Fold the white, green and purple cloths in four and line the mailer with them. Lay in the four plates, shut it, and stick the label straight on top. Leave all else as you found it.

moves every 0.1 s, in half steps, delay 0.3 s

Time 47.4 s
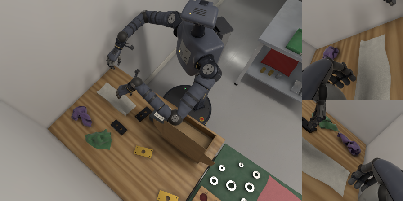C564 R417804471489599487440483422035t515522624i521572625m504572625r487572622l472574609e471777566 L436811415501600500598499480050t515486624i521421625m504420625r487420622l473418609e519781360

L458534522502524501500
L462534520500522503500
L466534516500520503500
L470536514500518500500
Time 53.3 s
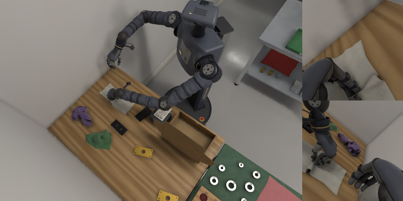C564 R417803471489598487440483422035t515522624i521572625m504572625r487572622l472574609e471777566 L414843426500600500580500440002t515466626i521450626m504448626r487448622l472444610e506786384

Lt502483495i499506498m500502498
hold
hold
hold
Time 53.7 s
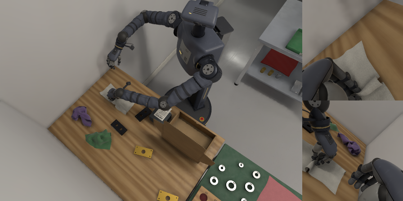C564 R417803471489598487440483422035t515522624i521572625m504572625r487572622l472574609e471777566 L414843426500600500580500440000t514465625i521450625m504449625r487453622l473450610e506786384

hold
L500502500t502482494i499509496m501504498
L500494500t503473489i499514494m501506497
L500480500500502500500t505465484i498518492m501508496
L500466500
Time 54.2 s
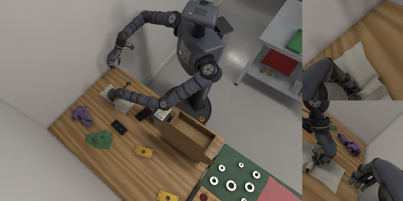C564 R417803471489598487440483422035t515522624i521572625m504572625r487572622l472574609e471778566 L414843426500600500580499440000t514464625i521450626m504449625r487453622l473451610e506786384

L500458500m501509495
L500456500t505467484i496518491
L500456500
L500458500m500510495
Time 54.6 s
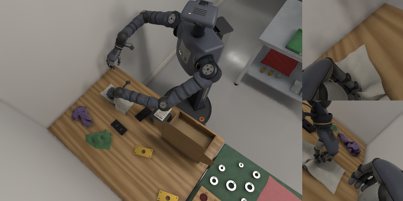C564 R417804471489599487440483422035t515522624i521572625m504572625r487572622l472574609e471777566 L414837426500600500579499439000t514461625i523450626m504449626r487453622l473451610e506784382

L500456500
L500454500
L503456500
L503456500
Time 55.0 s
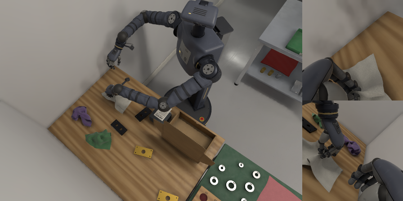C564 R417804471489599487440483422035t515522624i521572625m504572625r487572622l472574609e471777566 L414827426500600500579500439000t513460624i521449626m503448626r487453622l473451610e505781380

L503456500
L502456501
L503456503
L503454503e495476490
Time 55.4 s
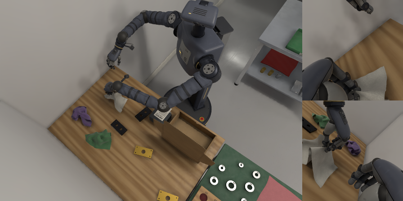C564 R417804471489599487440483422035t515522624i521572625m504572625r487572622l472574609e471777566 L414818426500600500579499439000t513460624i521449626m503448626r487453622l473451610e504778378

L503454503e495474490
L503456500
R500500500 L503458500
L502458501
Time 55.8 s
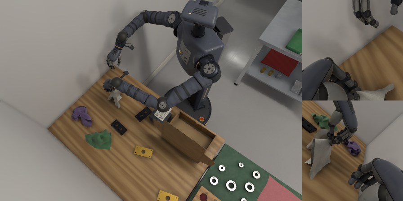C564 R417804471489599487440483422035t515522624i521572625m504572625r487572622l472574609e471777567 L415808426500600500579500439000t513460624i521449626m503448626r487453622l473451610e503773376

L502460501
L502462501
L504472501
L503482500
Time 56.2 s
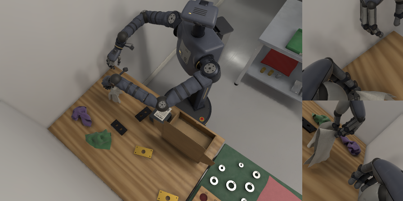C564 R417804471489599487440483422035t515522624i521572625m504572625r487572622l472574609e471777567 L415799426500600500579500439000t513460624i521449626m503448626r487453622l473451610e502769376

hold
L500498500
hold
hold
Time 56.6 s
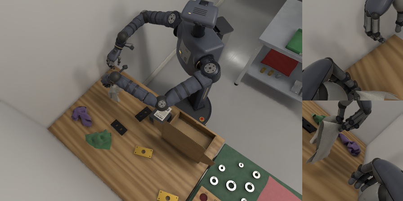C564 R417804471489599487440483422035t515522624i521572625m504572625r487572622l472574609e471777567 L415795426500600500579499439000t513460624i521449626m503448626r487453622l473451610e501767375

hold
hold
hold
hold
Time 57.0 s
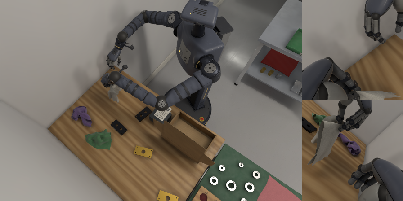C564 R417804471489599487440483422035t515522624i521572625m504572625r487572622l472574609e471777566 L415795427500600500579499439000t513460624i521449626m503448626r487453622l473451610e501767375

hold
hold
hold
hold
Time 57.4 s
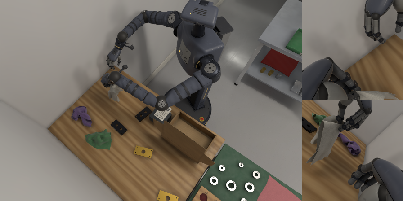C564 R417804471489599487440483422035t515522624i521572625m504572625r487572622l472574609e471777566 L415795427500600500579499439000t513460624i521449626m503448626r487453622l473451610e501767375

hold
hold
hold
L502492501
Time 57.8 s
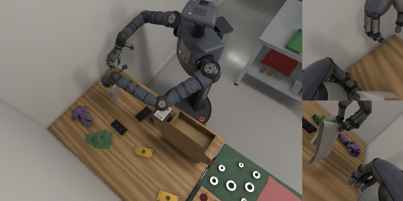C564 R417804471489599487440483422035t515522624i521572625m504572625r487572622l472574609e471777567 L415795427500600500579499439000t513460624i521449626m503448626r487453622l473451610e501767375

L503482503
L506468505
L506456508
L506448508
L509446508
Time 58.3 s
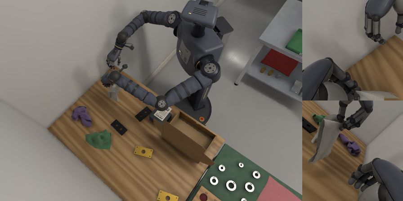C564 R417804471489599487440483422035t515522624i521572625m504572625r487572622l472574609e471777567 L416792427501600500579499439000t513460624i521449626m503448626r487453622l473451610e501765375

L508446506
L508448506502500501500
L506460505
L505476504
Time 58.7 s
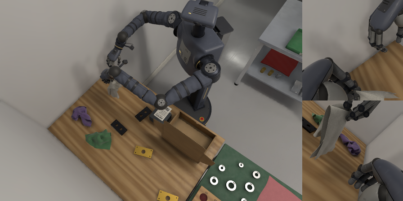C564 R417804471489599487440483422035t515522624i521572625m504572625r487572622l472574609e471777567 L417781429500600500579499439000t513460624i521449626m503448626r487453622l473451610e499760375

L502488501
hold
hold
hold
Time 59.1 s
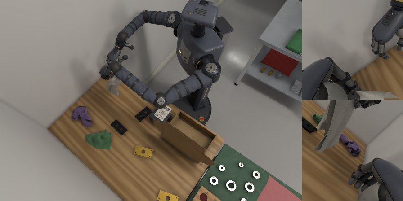C564 R417804471489599487440483422035t515522624i521572625m504572625r487572622l472574609e471777567 L419774430500600500579500439000t513460624i521449626m503448626r487453622l473451610e499757375

hold
B498500505
B492500517
B485500531
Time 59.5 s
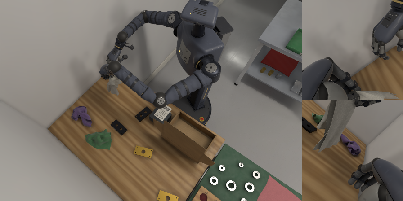C564 R417804471489599487440483422035t515522624i521572625m504572625r487572622l472574609e471777567 L418774430500600500579500439000t513460624i521449626m503448626r487453622l473451610e499757375

R507496495 L510496495 B478499543
B472499552
B468499558
R502498501 B466499561
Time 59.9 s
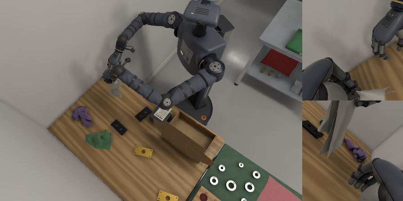C564 R423804458491599485449483416035t515522624i521572625m504572625r487572622l472574609e467777559 L429774417500600500585500447000t513460624i521449626m503448626r487453622l473451610e514757372

L499500502 B467499563
L500500500 B470499559
B475499551
B480500539
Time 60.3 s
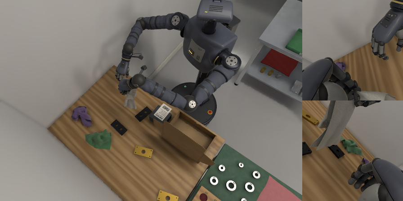C564 R442803437494599484466483408035t515522624i521572625m504572625r487572622l472574609e464778544 L455774398500600500594500465000t513460624i521449626m503448626r487453622l473451610e548757370

R496502502 B487500524
L493502505 B495501510
R495502503 L492502504
hold
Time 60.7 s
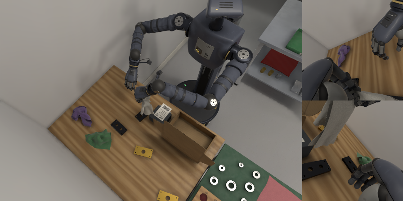C564 R455803426495599483478483404035t515522624i521572625m504572625r487572622l472574609e464778535 L474774389499600500597501477000t513460624i521449626m503448626r487453622l473451610e569757373

hold
hold
hold
hold
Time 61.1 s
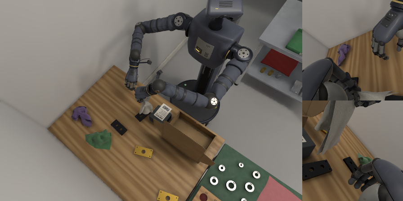C564 R454804426496599483478483404035t515522624i521572625m504572625r487572622l472574609e464777536 L473774389500600500597500477000t513460624i521449626m503448626r487453622l473451610e568757373

hold
hold
hold
B500500500
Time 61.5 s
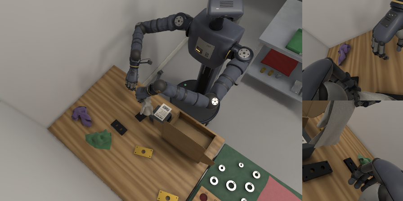C564 R455804426496599483478483404035t515522624i521572625m504572625r487572622l472574609e464777535 L473774389500600500597500477000t513460624i521449626m503448626r487453622l473451610e569757373

hold
hold
hold
hold
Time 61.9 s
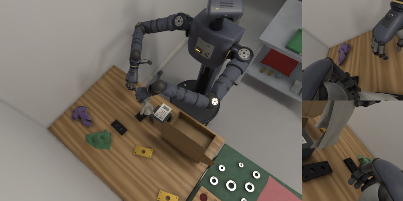C564 R455803426496599483478483404035t515522624i521572625m504572625r487572622l472574609e464777535 L474774389500600500597500477000t513460624i521449626m503448626r487453622l473451610e569757373

hold
hold
hold
hold
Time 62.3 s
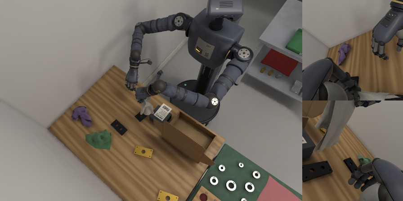C564 R455804426496599483478483404035t515522624i521572625m504572625r487572622l472574609e464777535 L473774389500600500597500477000t513460624i521449626m503448626r487453622l473451610e569757373

hold
hold
hold
hold
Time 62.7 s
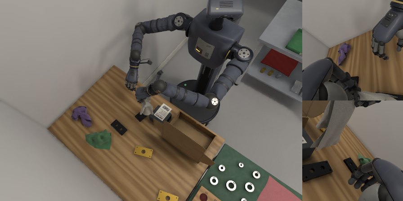C564 R455804426496599483478483404035t515522624i521572625m504572625r487572622l472574609e464777535 L473774389500600500597500477000t513460624i521449626m503448626r487453622l473451610e569757373

hold
hold
hold
hold
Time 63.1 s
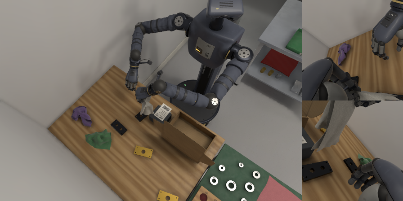C564 R455804426496599483478483404035t515522624i521572625m504572625r487572622l472574609e464777535 L473774389500600500597500477000t513460624i521449626m503448626r487453622l473451610e569757373

hold
hold
hold
hold
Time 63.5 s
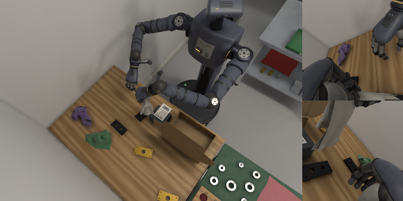C564 R455804426496599483478483404035t515522624i521572625m504572625r487572622l472574609e464777535 L473774389500600500597500477000t513460624i521449626m503448626r487453622l473451610e569757373

hold
hold
hold
hold
